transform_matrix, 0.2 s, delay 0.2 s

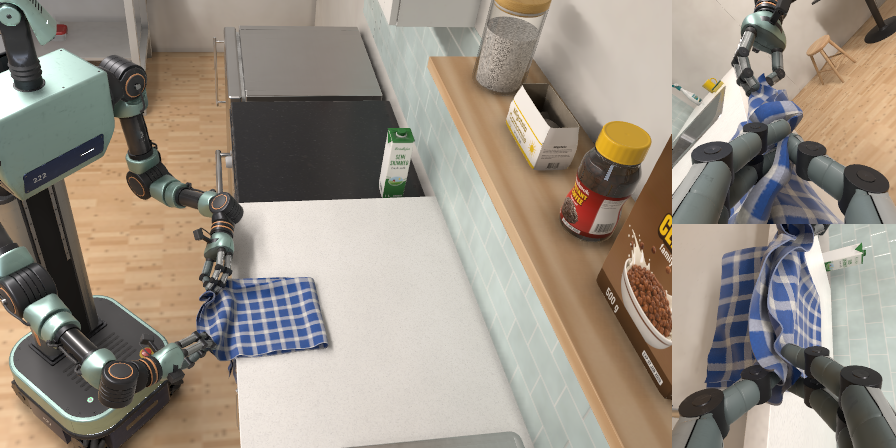R 664 -78 951, 10 93 -34, 18 32 93, 0, tips 0 -7 146, 12 6 147, -12 5 147. L 548 58 945, 54 -81 -23, -67 -25 -70, 0, tips 0 7 145, 12 -3 148, -12 -4 146. Camera 1348 -702 2194, -38 62 -68, 80 59 9
right matrix: -0.979 0.179 0.096 0.664 0.151 0.322 0.935 -0.078 0.136 0.930 -0.342 0.951; gripper: 0.000; thumb: 0.000 -0.007 0.146; index: 0.012 0.006 0.147; middle: -0.012 0.005 0.147
left matrix: -0.510 -0.668 0.542 0.548 -0.535 -0.248 -0.808 0.058 0.674 -0.702 -0.231 0.945; gripper: 0.000; thumb: 0.000 0.007 0.145; index: 0.012 -0.003 0.148; middle: -0.012 -0.004 0.146

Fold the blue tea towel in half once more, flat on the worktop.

right matrix: -0.979 0.181 0.097 0.665 0.152 0.323 0.934 -0.078 0.137 0.929 -0.343 0.950; gripper: 0.005; thumb: 0.000 -0.016 0.144; index: 0.012 0.016 0.146; middle: -0.012 0.016 0.146
left matrix: -0.509 -0.668 0.543 0.548 -0.536 -0.247 -0.807 0.058 0.673 -0.702 -0.232 0.945; gripper: 0.005; thumb: 0.000 0.017 0.144; index: 0.012 -0.015 0.146; middle: -0.012 -0.017 0.146
